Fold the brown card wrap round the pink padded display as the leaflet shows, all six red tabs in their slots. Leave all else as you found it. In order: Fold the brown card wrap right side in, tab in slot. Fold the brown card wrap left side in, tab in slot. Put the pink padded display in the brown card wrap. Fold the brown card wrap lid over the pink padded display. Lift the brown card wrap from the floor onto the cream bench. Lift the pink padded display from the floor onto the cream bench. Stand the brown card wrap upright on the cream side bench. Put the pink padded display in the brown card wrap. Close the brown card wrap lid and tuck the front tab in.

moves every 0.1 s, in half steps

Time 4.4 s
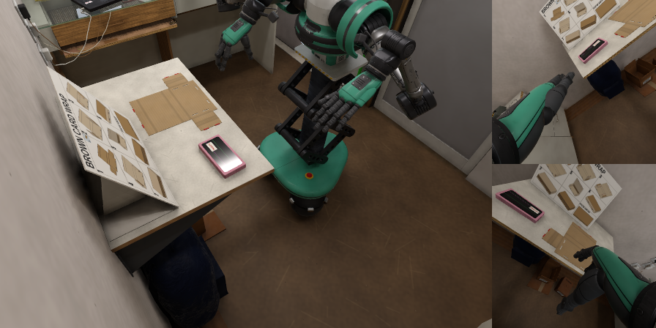C550 R489652498500600500413500450096t515488623i523605624m506606625r489546597l477554601e480635585 L566650424501600501586499550030t556396574i527356596m505346602r482355598l460377585e636664459

Rl502472455
Rr501498481 Lt501500500
Rl500502489 Lt499500500
R505500497497500495500t500502501i500495501m500498500r500500496
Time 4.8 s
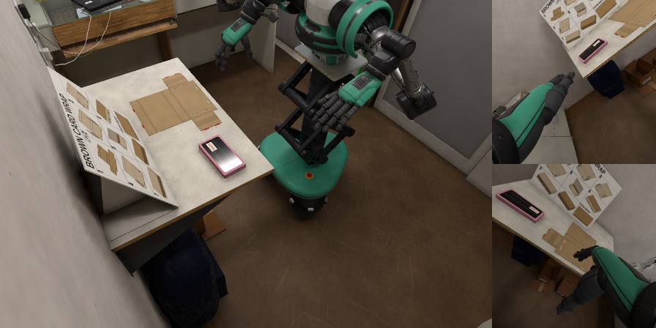C550 R489652498500600499413500450096t515488623i523605624m506606625r490540567l478539561e480635585 L566650424501600501586499550030t556396574i527356596m505346602r482355598l460377585e636664459

R540510474476506465500t500507501i500489501m500492500e498516505 Lt499500500
R576520447454514432500t500511501i501486501m500488500e499554507
R565516456460512442500t500513501i501488500m500488500 Le493508499
R529506482480506472500t500512500i500489500m500488500 Le482514496
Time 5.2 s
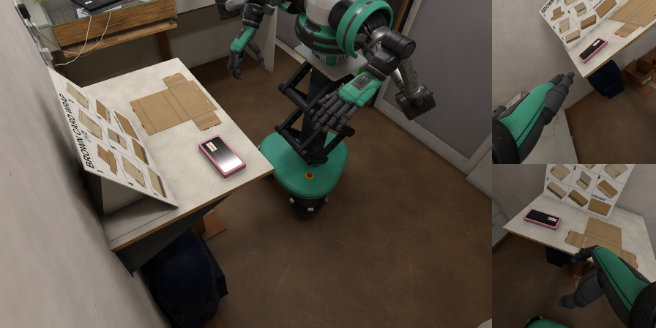C550 R501654489532591475413518453075t515501625i524589626m506593625r490540566l478539560e480642585 L566650424500600501586499550030t555396574i527356596m505346602r482355598l460377585e636665459

Rt500512500i500489500m500488500 Le476518497
R516496491492504481500t500512500i500488500m500488500 L486502508500506500500
R547490474474512448500t500512500i500489500m500488500 L453508523500516500500e484498491
R564486467463520424500t500511500i500495500m500490500 L434514534500522500500
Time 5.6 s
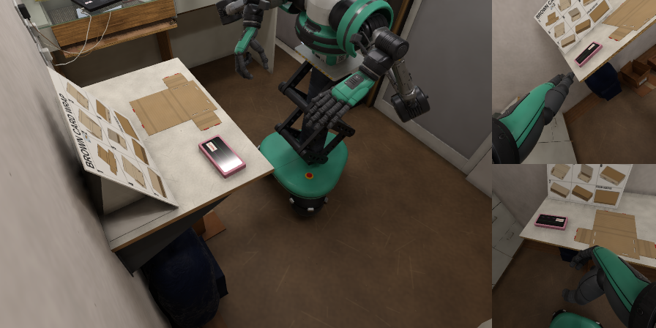C550 R509652485551577462417533455045t515516625i524575626m506577625r490540566l478539560e481648586 L560652427501600501590499544030t555396574i527356596m505346602r482355598l460377585e632666458

R552476474468520424500t500503500i500497500m500495500 L439512531500520500500
R538470482477518433500t500502500m500497500 L452508524500516500500
R534470486480516438500i500497500l501500499e515546510 L457506521499514503500
R532466487480518434500t500507499i500495499m500496499r500500498l501500498e510542518 L452508524499518503500
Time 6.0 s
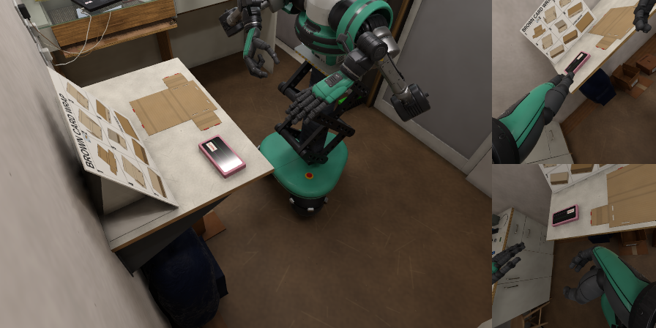C550 R518645480573537442434562457038t515519625i524572626m506573625r490540566l479539560e484660587 L550654432501600500595499533030t555396574i527356596m505346602r482355598l460377585e630663455

R525454491479520420500t500501500i500499500m500499500r500500499l501500500e517552518 L436510533501524502500
R511444496479522407500t500501500i500502500 L419514540500528500500
R495434503479522395500r500500501l500500501e527564524 L411514542498528501500e482448476
R479432511484522388500e530562529 L414516542499528503500e469462476
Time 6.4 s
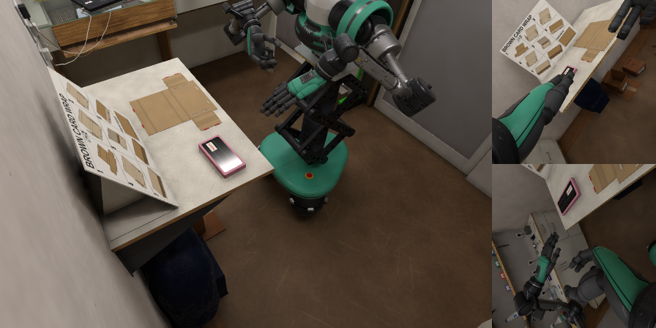C550 R519631479567477429479586453036t515521624i524573625m506572625r490540566l479539560e489672591 L534657440502600500599498514030t555396574i527356596m505346602r482355598l460377585e628654451

R462434518487520384500e536564528 L417516540502528504500e444494480
R446440527486516382500e536560533 L416514541502528504500e419524485
R430450534485512381500e541560534 L414516542501530502500
R414460542485508381500e550562530 L412516543499530503500
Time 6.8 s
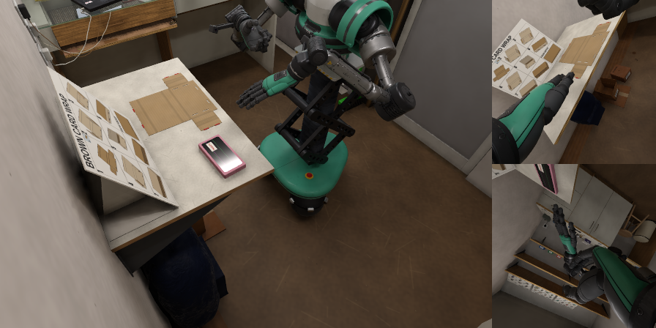C550 R505617485517432429544570443036t515521624i524573625m506572625r490540566l479539560e496684597 L516661449501600501600499492030t555396574i527356596m505346602r482355598l460377585e612656448

R404472550483506382500e545552537 L414514542499528503500
R400486554484504386500e543546538 L416514543499528503500
R403498555482500396500 L416514543499528503500
R401512561479498398500 L416516541501530502500
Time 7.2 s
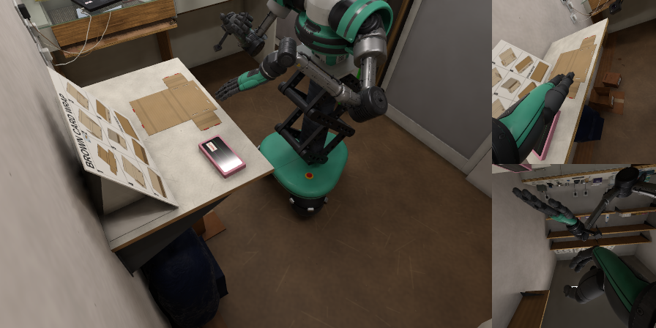C550 R482615497459433438577511437036t515521624i524573625m506572625r490540566l479539560e505694604 L499664458501600500596499472030t555396574i527356596m505346602r482355598l460377585e593660449

R395524571475498395500 L416516541500530500500
R406524569467494393500e567538514 L416516541498528501500
R435510556459484395500e558528498 L416516543499528503500
R461498542450476400500e518508516 L418516542501528502500
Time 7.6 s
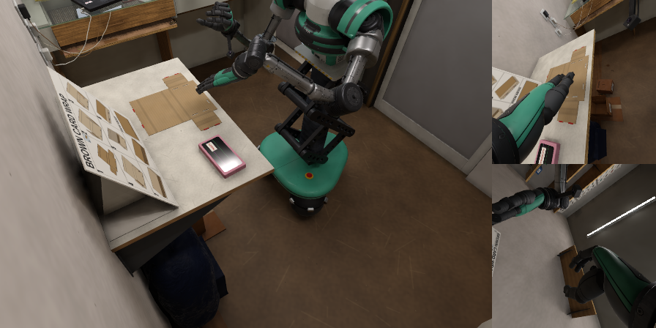C550 R465620510426460446567448447036t515521624i524573625m506572625r490540566l479539560e517701607 L483667466501600500589499455030t555396574i527356596m505346602r482355598l460377585e575660455

R472496536446472404500e482492537 L417516540501528502500
R472508531449474411500e495498523 L426516536499524503500
R479508528455478429500e524512494 L448516526499518503500
R485512522461482441500e527512490 L469516514499512503500
